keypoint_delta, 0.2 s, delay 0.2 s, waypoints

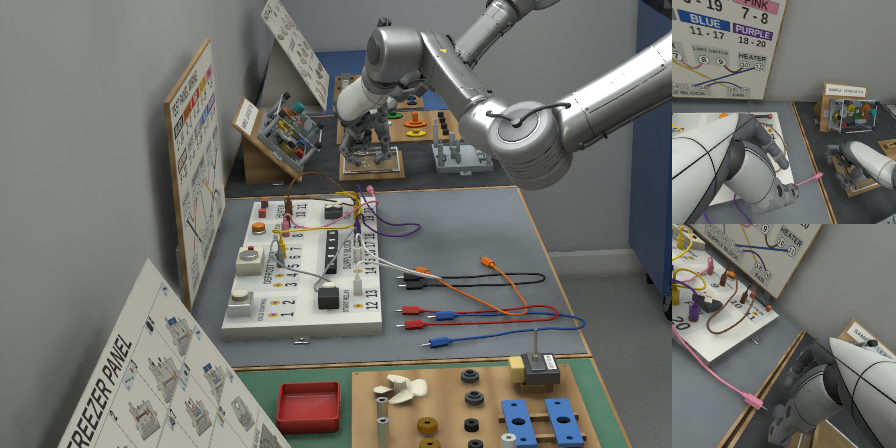R 30 677 2208, 1 100 -1, -99 1 -13, 12, tips 16 31 123, 18 71 124, 7 47 80, -11 43 71. L 36 536 2012, 31 64 70, 92 -38 -6, 11, tips 15 -31 134, 16 -70 136, 7 -47 80, -11 -44 71. Base. Camera 734, -2 34 94, 100 5 0

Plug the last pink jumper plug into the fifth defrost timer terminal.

R500508499505501504496501503t500499500i500500500m500499500r500500500 L505512502505492503497495505t500500500i500501499m500500500r500500500 B500500500
